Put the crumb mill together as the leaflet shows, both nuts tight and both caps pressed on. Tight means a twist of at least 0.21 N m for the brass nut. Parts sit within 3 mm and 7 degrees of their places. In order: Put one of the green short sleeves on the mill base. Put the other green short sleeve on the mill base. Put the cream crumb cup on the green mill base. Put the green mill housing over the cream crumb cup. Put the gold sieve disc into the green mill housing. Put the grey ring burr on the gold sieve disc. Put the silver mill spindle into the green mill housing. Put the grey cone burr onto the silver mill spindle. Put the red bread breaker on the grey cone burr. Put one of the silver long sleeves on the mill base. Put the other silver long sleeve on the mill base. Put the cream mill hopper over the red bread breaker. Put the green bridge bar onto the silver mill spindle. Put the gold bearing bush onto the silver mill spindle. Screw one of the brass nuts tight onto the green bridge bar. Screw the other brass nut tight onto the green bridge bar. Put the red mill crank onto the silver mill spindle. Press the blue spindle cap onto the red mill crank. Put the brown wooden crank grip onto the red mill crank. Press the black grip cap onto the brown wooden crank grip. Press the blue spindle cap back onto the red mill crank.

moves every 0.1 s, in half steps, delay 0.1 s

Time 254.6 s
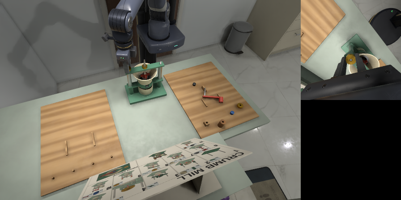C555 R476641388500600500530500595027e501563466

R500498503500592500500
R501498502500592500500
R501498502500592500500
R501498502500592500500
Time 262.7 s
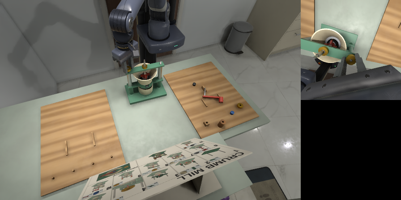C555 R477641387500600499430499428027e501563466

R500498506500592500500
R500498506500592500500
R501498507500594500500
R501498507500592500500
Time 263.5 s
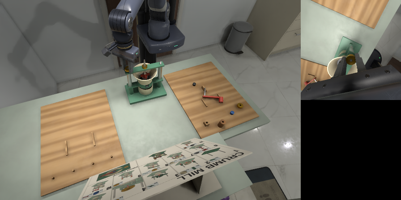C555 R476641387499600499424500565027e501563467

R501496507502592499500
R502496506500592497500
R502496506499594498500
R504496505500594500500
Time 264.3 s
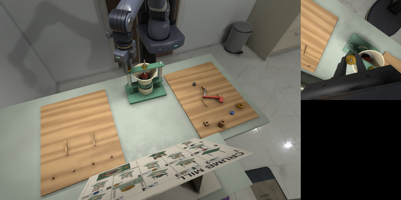C555 R476641388499600499554501584027e501563467

R504498502499592498500
R504498502499592498500
R503498500499592498500
R503496500500582500500
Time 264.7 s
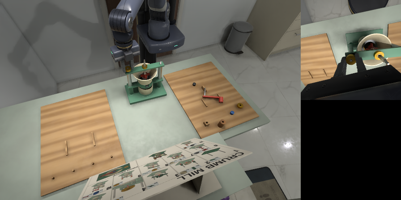C555 R476641388499600499593501537027e501563467

R501496502500564500500
R501496502499540498500
R500496500499516498500
hold
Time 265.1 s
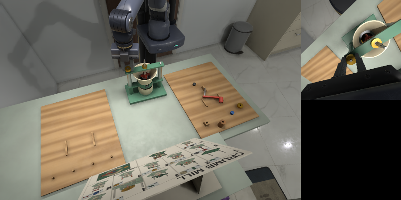C555 R477641388500600500600500497027e501563467

hold
R500496500500500500514
R500496500500500500513
R501498502
hold
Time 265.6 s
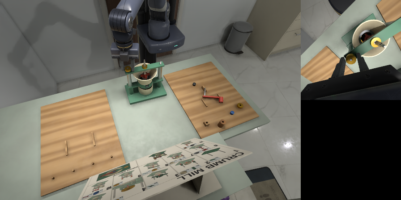C555 R476641388500600500600500497040e501563466

hold
hold
R500500503500488500500
R500500503500466500500
R500500503500440500500
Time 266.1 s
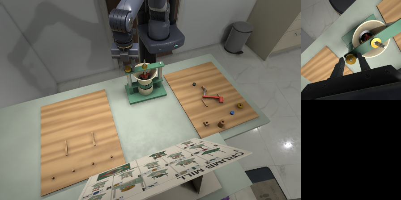C555 R477641388500600500600500500040e501563466

R501498502500414500500
R500498500500400500500
R500498500500394500500
R500500503500394500500
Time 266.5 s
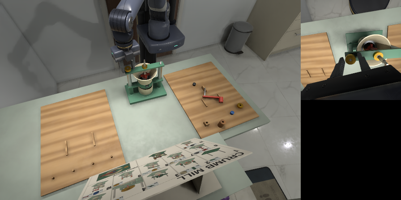C555 R477641388500600500576500565040e501563466

R501500502500394500500
R500498500500394500500
R500498500500394500500
R498500501500394500500
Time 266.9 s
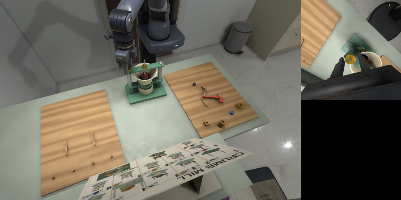C555 R477641388500600500505500600040e501563466

R500500503500392500500
R500498503500394500500
R500498503498394501500
R501498502498394501500
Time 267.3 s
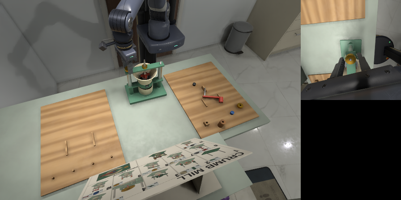C555 R477641388500600500438500579040e501563466

R501498502501394502500
R501500502501394502500
R500500500500396500500
R500498500500394500500
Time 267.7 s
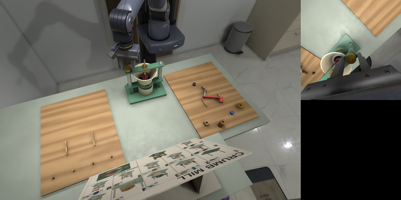C555 R477641388500600499400500509040e502563467

R500498503500394500500
R501498504500394500500
R500498503501394502500
R501500502501394502500
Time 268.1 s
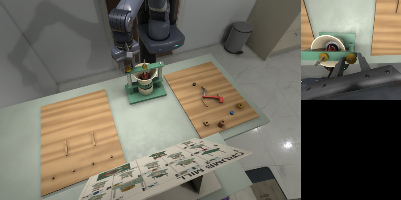C555 R477641388500600499425500434040e501563467

R501500502500394500500
R500498503500394500500
R498498501498394501500
R500500500498394501500
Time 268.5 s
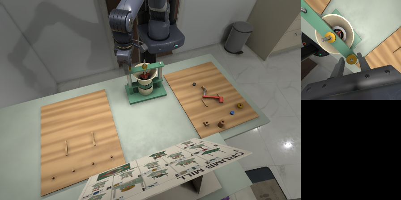C555 R477641388500600500497500400040e501563467

R501500502500394500500
R500498503500408500500
R498498501500428500500
R500498500500454500500
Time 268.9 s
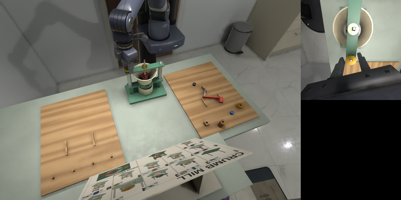C555 R477641388500600500567500426040e501563467

R500500500500480500500
hold
hold
R500498503500502500495
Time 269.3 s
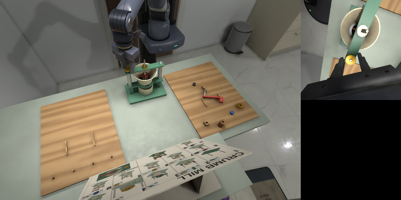C555 R477641388500600500581500442040e501563466

hold
R501498502500500500495
hold
R501500502500500500495
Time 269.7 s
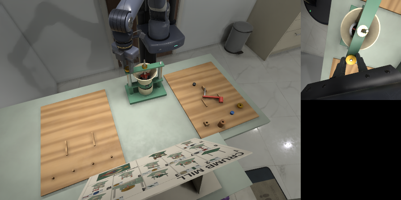C555 R477641388500600500581500441031e501563466

hold
hold
hold
R498500501500512500495
R498498501500530500500
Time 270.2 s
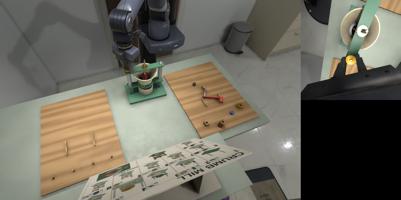C555 R477641388500600500581500441029e501563466

R498498501500556500500
R498500501500580500504
R498500501498594501500
R500500503498596501500
